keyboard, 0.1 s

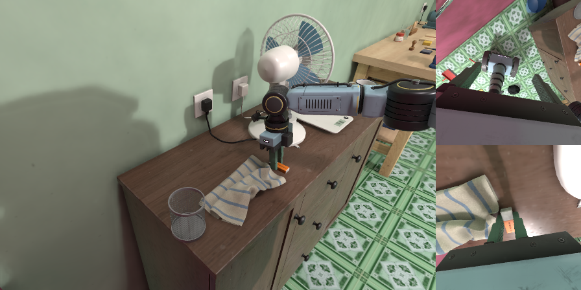R 191 522 640, 12 99 -10, 64 0 76, 21. L 206 136 55, 0 100 0, 0 0 100, 110. Camera 1337, 1 58 81, 100 -2 0

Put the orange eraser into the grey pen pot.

R> a1 r21 s3 x9
